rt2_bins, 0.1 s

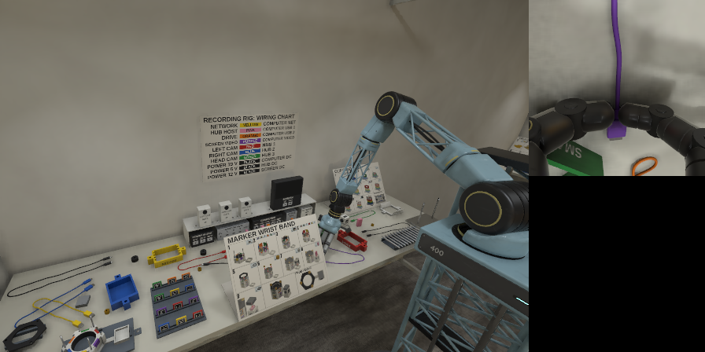R 95 -579 805, 23 -3 -97, 82 55 18, 3, tips 0 -15 157, 30 123 158, 0 11 159, -30 123 158. Base. Camera 896 220 1636, -44 -81 -39, -88 46 5

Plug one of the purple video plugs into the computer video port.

0 128 128 128 128 128 128 255 128 128 128 128 127 129 128 127 128 128 126 129 128 128 128
